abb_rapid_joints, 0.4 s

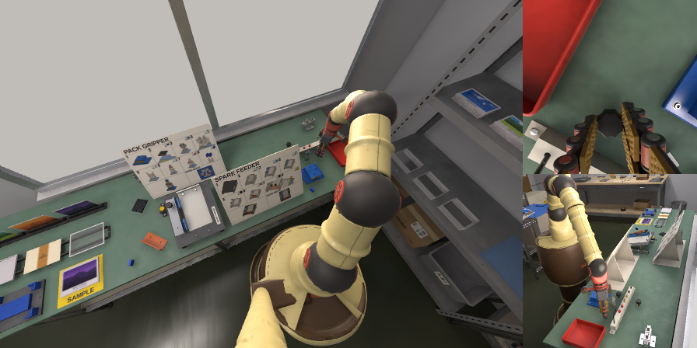R joints 23 32 42 65 0 40 -73, 626 -256 45, 0 0 -100, -76 64 1, 26. Torso joints 257. Base. Camera 44 179 950, 47 -6 -88, -13 -99 0
MoveAbsJ [23.4,32.4,42.3,65.1,0.2,40.2,-73.4], vmax, fine, tool0;
g_MoveTo 26.3;
Set_torso [256.7];
Set_base [0.0,0.0,0.0];

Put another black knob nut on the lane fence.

MoveAbsJ [23.4,30.9,42.1,66.0,0.2,41.0,-73.4], vmax, fine, tool0;
g_MoveTo 16.7;
Set_base [0.1,-0.1,0.0];
